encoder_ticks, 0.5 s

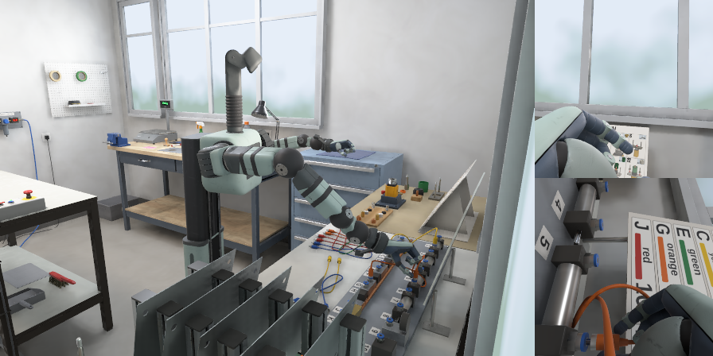R joints 101 16 15 66 -12 26 -71, 736 -234 89, 60 -32 -73, 71 63 32, 11, tips 13 23 104, 13 56 105, 5 36 62, -8 34 57. L joints 125 118 66 122 21 -12 -48, 447 381 320, 55 -72 -42, -82 -36 -45, 16, tips 13 -19 105, 13 -60 106, 5 -36 62, -8 -34 56. Torso joints 790. Base. Camera 671 -1313 632, -33 91 -25, 94 34 -1
3203,2227,2217,2801,1916,2341,1243,11,13,23,104,13,56,105,5,36,62,-8,34,57,3474,3393,2797,3436,2282,1914,1499,16,13,-19,105,13,-60,106,5,-36,62,-8,-34,56,790,0,0,2048

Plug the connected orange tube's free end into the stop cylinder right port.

3205,2226,2217,2806,1918,2345,1243,8,13,25,104,13,53,105,6,36,62,-8,34,56,3474,3393,2797,3436,2282,1913,1499,16,13,-19,105,13,-59,106,5,-36,61,-8,-34,55,790,0,0,2048
